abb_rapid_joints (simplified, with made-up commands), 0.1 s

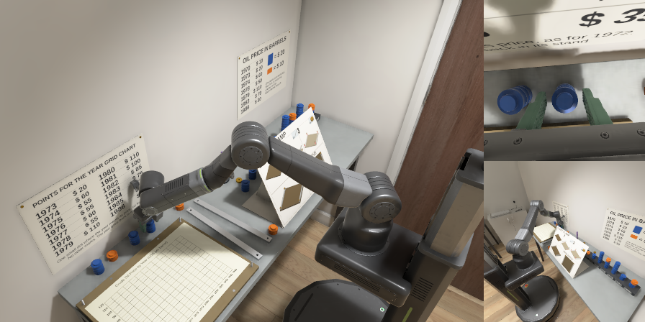R joints -38 70 48 -11 51 44, 701 373 23, 25 0 -97, 1 -100 0, 50. Torso joints 455. Base. Camera -81 882 1011, 46 -63 -62, -80 -60 1
MoveAbsJ [-37.8,69.6,48.0,-11.3,51.0,43.8], v10, fine, tool0;
g_MoveTo 50.3;
Set_torso [455.1];
Set_base [0.0,0.0,0.0];

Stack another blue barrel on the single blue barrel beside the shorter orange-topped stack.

MoveAbsJ [-37.8,70.6,48.0,-11.5,49.8,44.0], v100, fine, tool0;
Set_base [0.1,-0.1,0.0];
